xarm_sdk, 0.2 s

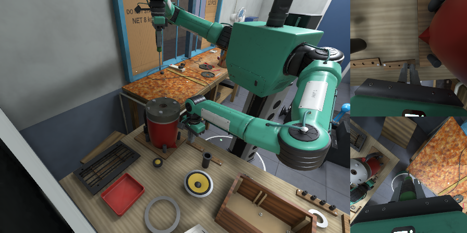R 499 -296 401, 0 0 -100, -26 -97 0, 29. L 489 67 32, 0 0 -100, 16 -99 0, 8. Base. Camera 837 516 602, -39 -69 -61, -88 46 4
right.set_servo_cartesian([498.8, -296.0, 401.4, 179.8, 0.1, -14.8])
right.set_gripper_position(224)
left.set_servo_cartesian([489.3, 67.4, 32.0, -180.0, -0.2, 9.1])
left.set_gripper_position(61)
base.move(0.0, 0.0, 0.0)

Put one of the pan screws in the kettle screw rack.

right.set_servo_cartesian([498.7, -296.1, 401.7, 179.7, 0.1, -14.8])
right.set_gripper_position(0)
left.set_servo_cartesian([489.4, 66.3, 31.2, -179.9, -0.2, 33.1])
left.set_gripper_position(3)
base.move(0.0, -0.1, 0.0)
